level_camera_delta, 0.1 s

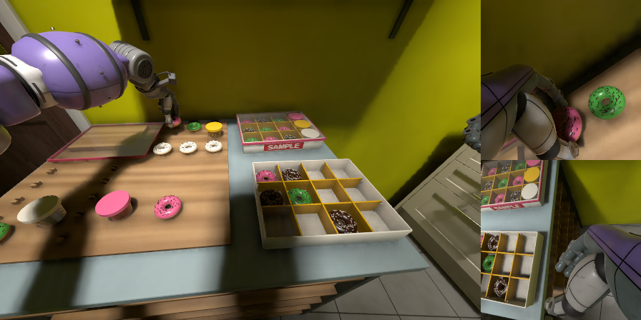R 420 141 219, -65 61 -46, -2 59 81, 39, tips 15 20 124, 21 74 125, 4 74 125, -12 75 122. L -240 263 529, 0 100 0, 7 0 -100, 49, tips 15 -14 124, 24 -77 125, 6 -78 125, -10 -42 59. Base. Camera 322, 0 65 76, 100 0 0

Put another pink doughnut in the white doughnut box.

R500500500t500500500i500500500m500500500 L519489486500500500485t500494499i500502500m500503499r500501501 B500500500
